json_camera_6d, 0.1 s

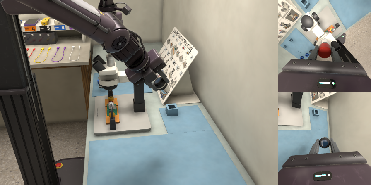R 68 -30 820, 52 44 73, 79 -58 -21, 35. L -115 -186 1003, 1 87 49, -61 39 -69, 41. Base. Camera 655, -1 -87 -49
{"right": {"position": [0.068, -0.030, 0.820], "rotation": [-0.331, -0.684, 0.649, 0.789, -0.578, -0.207], "gripper": 0.035}, "left": {"position": [-0.115, -0.186, 1.003], "rotation": [0.795, 0.294, -0.530, -0.607, 0.394, -0.691], "gripper": 0.041}, "base": [0.000, 0.000, 0.000]}

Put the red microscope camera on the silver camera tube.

{"right": {"position": [0.068, -0.030, 0.820], "rotation": [-0.332, -0.684, 0.649, 0.789, -0.579, -0.207], "gripper": 0.018}, "left": {"position": [-0.115, -0.184, 1.005], "rotation": [0.795, 0.294, -0.531, -0.607, 0.393, -0.691], "gripper": 0.022}, "base": [0.000, 0.000, 0.000]}
